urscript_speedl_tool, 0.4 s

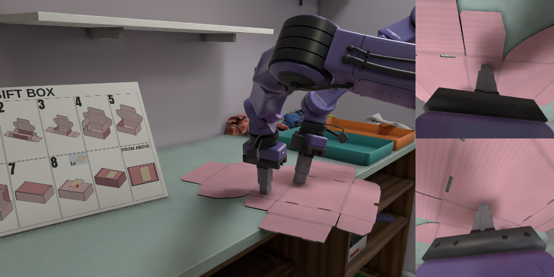R 256 348 1011, -20 97 -14, 27 -8 -96, 0. L 153 349 933, 11 98 17, -83 -1 56, 0. Base. Camera 1166, 1 23 97, 100 -2 0

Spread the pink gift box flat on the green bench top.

speedl(in_tool([-0.001, -0.014, -0.003, 0.01, -0.01, 0.13]), a=5) # right
rq_move(255) # right
speedl(in_tool([-0.015, 0.030, 0.004, 0.02, -0.01, 0.14]), a=5) # left
rq_move(255) # left
set_base([0.000, 0.000, 0.000])
